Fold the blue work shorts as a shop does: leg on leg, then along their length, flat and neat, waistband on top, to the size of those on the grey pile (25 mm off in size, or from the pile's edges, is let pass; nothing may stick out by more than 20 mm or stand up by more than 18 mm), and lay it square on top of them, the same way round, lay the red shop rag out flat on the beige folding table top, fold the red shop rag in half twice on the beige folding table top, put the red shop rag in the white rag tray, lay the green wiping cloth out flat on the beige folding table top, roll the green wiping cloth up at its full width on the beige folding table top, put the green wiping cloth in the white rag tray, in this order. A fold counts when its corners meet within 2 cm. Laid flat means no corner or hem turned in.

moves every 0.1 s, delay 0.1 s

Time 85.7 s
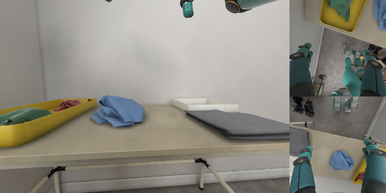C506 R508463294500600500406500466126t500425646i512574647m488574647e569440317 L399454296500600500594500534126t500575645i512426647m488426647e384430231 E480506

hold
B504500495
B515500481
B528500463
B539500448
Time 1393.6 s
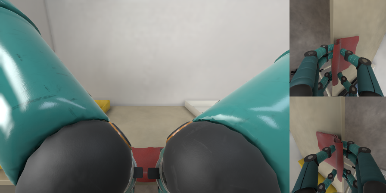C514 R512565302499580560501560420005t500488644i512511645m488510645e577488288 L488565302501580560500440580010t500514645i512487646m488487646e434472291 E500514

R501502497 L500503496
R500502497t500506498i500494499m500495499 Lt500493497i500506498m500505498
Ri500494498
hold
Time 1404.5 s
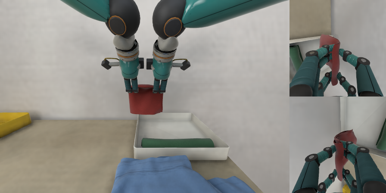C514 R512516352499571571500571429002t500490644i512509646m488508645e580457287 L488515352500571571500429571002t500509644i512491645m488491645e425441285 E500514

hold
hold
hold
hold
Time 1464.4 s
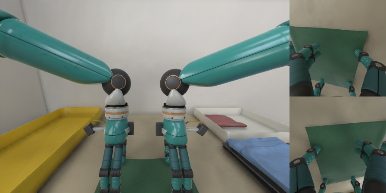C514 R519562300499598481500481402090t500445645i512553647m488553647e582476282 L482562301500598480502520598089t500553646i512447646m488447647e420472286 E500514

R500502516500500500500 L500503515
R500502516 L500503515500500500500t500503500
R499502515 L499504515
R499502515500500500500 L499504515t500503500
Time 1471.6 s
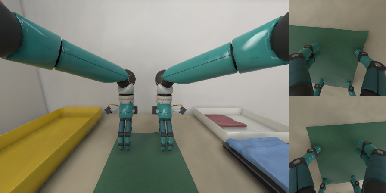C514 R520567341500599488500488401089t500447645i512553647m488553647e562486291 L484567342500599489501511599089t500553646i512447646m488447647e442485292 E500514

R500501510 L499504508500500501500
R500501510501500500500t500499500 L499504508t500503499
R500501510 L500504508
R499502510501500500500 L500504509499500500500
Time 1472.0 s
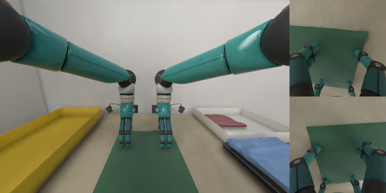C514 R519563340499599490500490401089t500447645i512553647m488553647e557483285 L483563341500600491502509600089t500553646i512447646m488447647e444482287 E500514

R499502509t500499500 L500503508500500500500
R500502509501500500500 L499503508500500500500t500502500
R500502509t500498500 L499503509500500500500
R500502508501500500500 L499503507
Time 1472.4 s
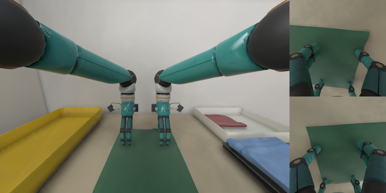C514 R519563344499600491500491400089t500447645i512553647m488553647e550485284 L483563345500600492502508600090t500554645i512447646m488447647e451484286 E500514

R500502506 L500503504t500502501e530509491
R500501504e481503496 L500503501e526508491
R500501502e486502496
L499503498499500500500
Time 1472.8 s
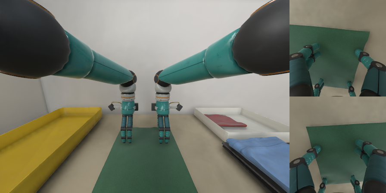C514 R520567352499600492500492400090t500446645i512553647m488553647e544491288 L484567353500600492501508600091t500555645i512447646m488447647e464492287 E500514

Re499500499 Lt500501500
hold
hold
R500500500500500500500 L499502498499500500500e483496506
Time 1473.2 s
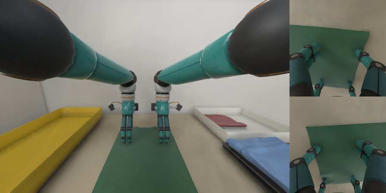C514 R519563347499600492500492400090t500446645i512553647m488553647e541487283 L483563348500600493502507600091t500555646i512447646m488447647e463488282 E500514

R500498500501500500500 L499500498t500500501
R500496499 L499498496500500500500
R501493499502500500500 L500494496501500500500t500499500
R500491498505500500500t500501500 L499491495504500500500
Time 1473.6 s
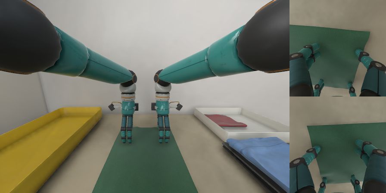C514 R519562347499600493500493400091t500445645i512553647m488553647e547485284 L483563347499600494502506600092t500556646i512447646m488447647e454485285 E500514

R501490494507500500500 L500489493507500499500
R501489488509500500500 L500488488509500499500
R500488484510500500500e540475501 L500488484510500500500
R500487484511500501500 L500488484511500500500
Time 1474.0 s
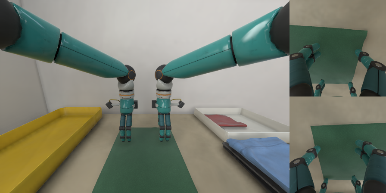C514 R519558345500600504500504400090t500446645i512553647m488553647e563478285 L483558344500600504502496600091t500555646i512447646m488447647e437475288 E500514

R500487486511500501500 L500488486511500499500
R501486489512500500500 L499486489512500499500
R502488490512500500500 L497488491512500500500
R504488492512500500500 L494488493512500500500
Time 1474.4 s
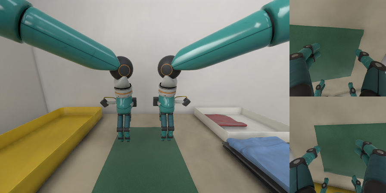C514 R520551339500597523499523403090t500446645i512553647m488553647e575467284 L483552339500597522501478597091t500555646i512447646m488447647e425465287 E500514

R505488494511500500500 L493488494511500500500
R505490496509500500500 L494490495509500500500
R504493497507500501500 L496492497507500500500
R502496499504500501500 L498496499504500500500
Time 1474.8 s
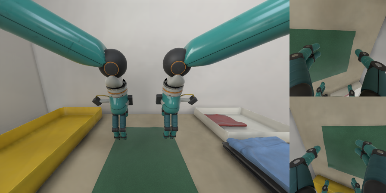C514 R521546337500592539499539408090t500446645i512553647m488553647e582462282 L480546337501592539501461592091t500555646i512447646m488447647e419459285 E500514

hold
hold
hold
hold
L500501500
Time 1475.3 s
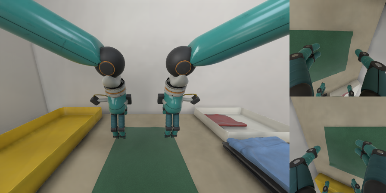C514 R522544336499591542499542409090t500446645i512553647m488553647e584461282 L479545336501591542501458591091t500555646i512447646m488447647e418458285 E500514

hold
L500501500
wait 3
B493500500
B481500500
B468500501
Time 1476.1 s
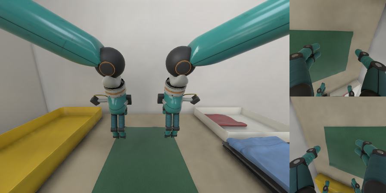C514 R522545336499591542499542409090t500446645i512553647m488553647e583461281 L479546336501591542501458591091t500555646i512447646m488447647e418458284 E500514

B456499501
B447499501
B442500502
B439500502
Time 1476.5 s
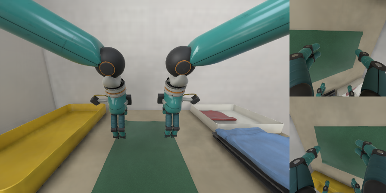C514 R523551340499591542500542409090t500446645i512553647m488553647e585468286 L481552339500591542500458591091t500555646i512447646m488447647e420465286 E500514

B440500501
B443499501
B450499501
B459500501
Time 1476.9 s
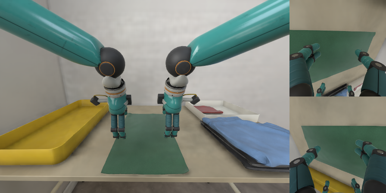C514 R522548339499591542501542409090t500446645i512553647m488553647e584465286 L479548338500591542500458591091t500555646i512447646m488447647e419462286 E500514

B470500501
B483500501
hold
hold
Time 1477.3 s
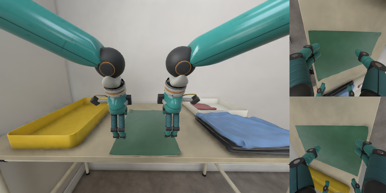C514 R522543345499590543501543410090t500446645i512553647m488553647e585461292 L480544344500591542499458591091t500555646i512447646m488447647e420458292 E500514

hold
hold
hold
hold
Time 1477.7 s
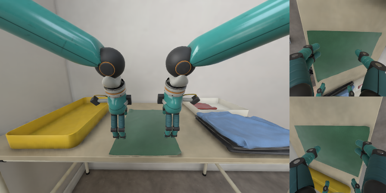C514 R522544345499591542501542409090t500446645i512553647m488553647e585460292 L480545344500591542499458591091t500555646i512447646m488447647e419457291 E500514

hold
hold
hold
hold
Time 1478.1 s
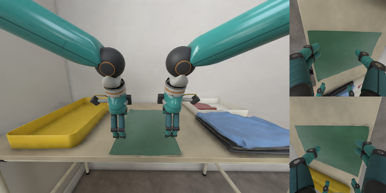C514 R522544345499591542501542409090t500446645i512553647m488553647e585460292 L480545344500591542499458591091t500555646i512447646m488447647e419457291 E500514

R501501495 L500501496
R501503491499500500500 L500503492499500500500
R502505486498501500500 L500504488498501500500
R502507483498501500500 L501506486498501500500
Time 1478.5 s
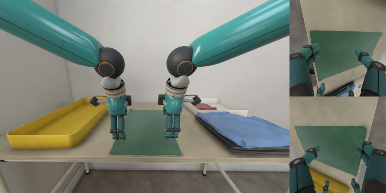C514 R523544343498591542501542409090t500446645i512553647m488553647e586461292 L480545343500591541499459591091t500555646i512447646m488447647e419457291 E500514

R502509483498500500500 L500507486498500500500
R502510484498500500500 L500508486498500500500
R502510485498501500500 L500509487498501500500
R501510487498501500500 L501509487498501500500
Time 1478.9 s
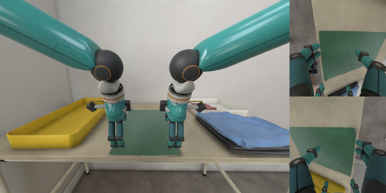C514 R523548336499592539500539408090t500446645i512553647m488553647e588462291 L480548336500592539500461592091t500555646i512447646m488447647e418459291 E500514

R501511487497500500500 L500510488497500500500
R500512487496500500500 L499511489496500500500
R499513488496500500500 L499512490496500500500
R499513490496500500500 L500513490496500500500
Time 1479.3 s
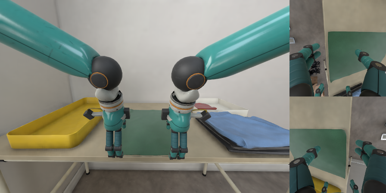C514 R524553330499594535500535406090t500446645i512553647m488553647e588464291 L480553331500594534501466594091t500555646i512447646m488447647e418461291 E500514

R499514491496500500500 L500514490496500500500
R499514492496500500500 L501514491496500500500
R499513493496500500500 L501514492496500500500
R500513495496500500500 L500514494496500500500
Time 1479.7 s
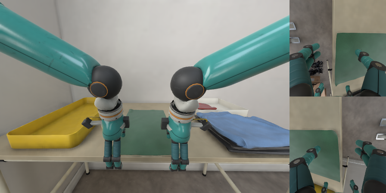C514 R524559326499596529500529404090t500446645i512553647m488553647e587468292 L480559327500596529501471596091t500555646i512447646m488447647e418464292 E500514

R501513496496500500500 L500513496497500500500
R501511498497500500500 L500512497497500500500
R500509499 L500509498
R500507499 L499506499
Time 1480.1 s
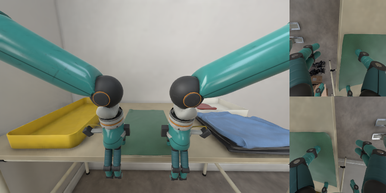C514 R524564324499597524499524403090t500446645i512553647m488553647e587471292 L480564324500597524501476597091t500555646i512447646m488447647e419468292 E500514

R500504500 L499503500
R500502500 L500502500
R500502500499500500500
hold
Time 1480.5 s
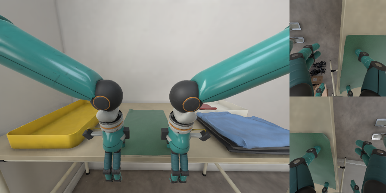C514 R524566324499597524500524403090t500446645i512553647m488553647e586473292 L480566324500597523501477597091t500555646i512447646m488447647e419469292 E500514

R500501500 Lt500499500
hold
hold
L500500499
R500501499 L500501498
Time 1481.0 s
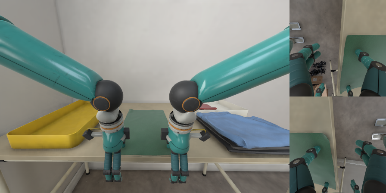C514 R524566324499597524499524403090t500446645i512553647m488553647e586473292 L480566324501597524501476597091t500555645i512447646m488447647e419469292 E500514

R500501497 L500501497
R500501496t500501501 L500500495t500498500
R500501495 L500500494
R500501494 L500500494e502496501
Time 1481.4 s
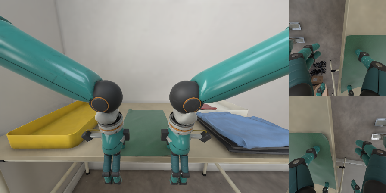C514 R524566323499597524500524403092t500444645i512553647m488553647e586473292 L480566322501597523501477597091t500555645i512447646m488447647e419469292 E500514

R500501492t500503501e500497500 L500500493
R500501491 L501500492
R500501492t500504500 L500501493
R500502493t500504500 L500501495
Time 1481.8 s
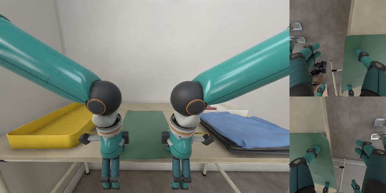C514 R523566319499597524500524403092t500444646i512553647m488553647e587472292 L480566319501597524501476597090t500554645i512447646m488447647e419468292 E500514

L500501497
Rt500504500
Rt500504500
hold
R501501499500500500500
R501500498503500500500 L499499499502500500500
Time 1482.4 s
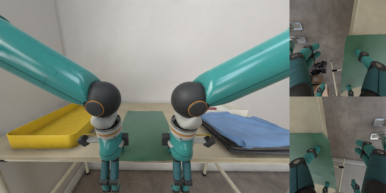C514 R523567318499597524500524403090t500446645i512553647m488553647e587472292 L480566318501597524501476597090t500554645i512447646m488447647e419468292 E500514

R501498497506500500500 L499498498506500500500
R500496499509500500500 L500496499510500500500
R500495502511500500500t500499500 L500495502511500500500t500501500
R500495508511500500500t500498500 L500495508511500500500
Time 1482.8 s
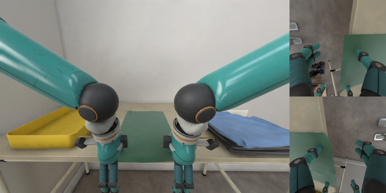C514 R524566318499595532500532405087t500449646i512553647m488553647e588472291 L480565318500595532501468595089t500553645i512447646m488447647e418468292 E500514

R500496514510500500500 L500496514510500500500
R500497516510500500500t500498500 L501497516510500500500
R500497516509500500500 L501497516510500500500
R500498515508500500500 L500497515509500500500
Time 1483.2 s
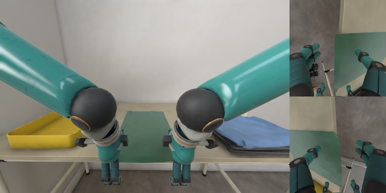C514 R524564323499588547500547412089t500447646i512553647m488553647e588474291 L480563323500588547501453588090t500554645i512447646m488447647e418470292 E500514

R500498514508500499500 L500498514508500499500
R500498512508500499500 L501498512507500499500
R500497511508500500500 L501497510507500500500
R500496508507500501500 L500495508507500500500
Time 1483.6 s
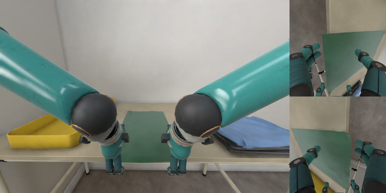C514 R524562330499582558500558418090t500446646i512553647m488553647e587475291 L480562330501582557500443582090t500554645i512447646m488447647e418471292 E500514

R500494505505500500500 L500494506505500500500
R500492503503500500500 L500493503503500500500
R500492501 L500492501502500500500
R501492501 L500491501
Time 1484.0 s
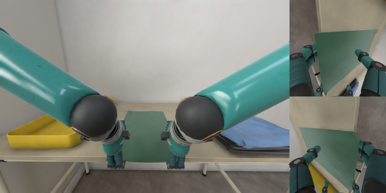C514 R523559332499577564500564423090t500446646i512553647m488553647e587475291 L480559332501577563500437577090t500554645i512447646m488447647e418472292 E500514

R500492501 L500491501
R500492501 L500492501
R500493501 L500493501
R501493502 L501494502
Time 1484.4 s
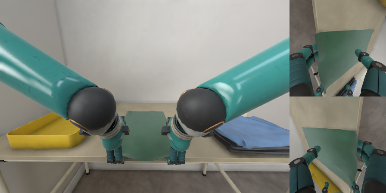C514 R524556333499577564499564423090t500446646i512553647m488553647e588473291 L480555333501577564500436577090t500554645i512447646m488447647e418469291 E500514

R501494503 L501495503
R500496504 L500496503
R500498503 L499497503
R500499502
